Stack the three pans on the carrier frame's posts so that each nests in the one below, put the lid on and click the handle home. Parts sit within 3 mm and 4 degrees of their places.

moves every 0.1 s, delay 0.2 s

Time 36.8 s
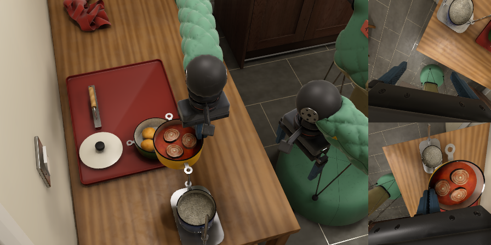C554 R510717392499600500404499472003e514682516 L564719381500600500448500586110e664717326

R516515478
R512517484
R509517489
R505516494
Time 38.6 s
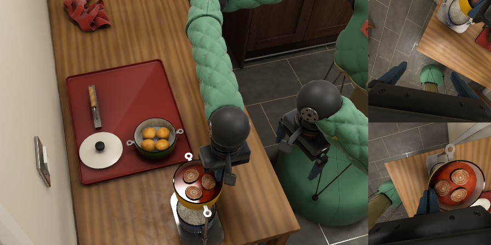C554 R520735377499600500404499473003e517691504 L564719381500600500448500586110e664717326

hold
hold
hold
R501499501
R501500501
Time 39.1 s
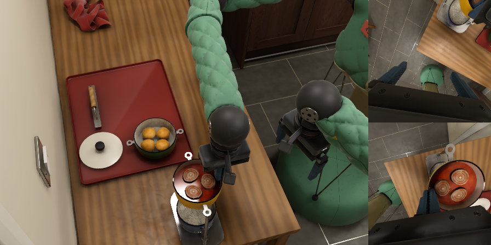C554 R520735378499600500404499473003e517691504 L564719381500600500448500586110e664717326

R501501502
R501501502
R501501502
R501501501
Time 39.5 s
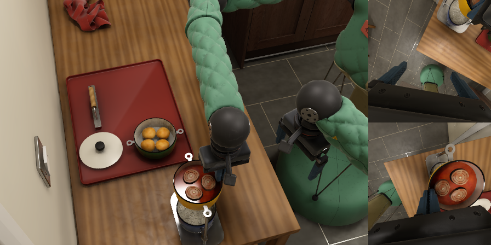C554 R520736378499600500404499473003e517691504 L564719381500600500448500586110e664717326

R501501501
R501500501
R500500502
R500501502
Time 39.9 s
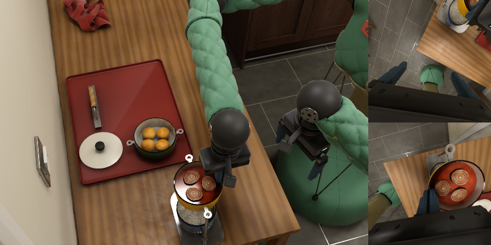C554 R520738377499600500404499473003e517692504 L564719381500600500448500586110e664717326

R500501502
R501501501
R500500501
R500500501
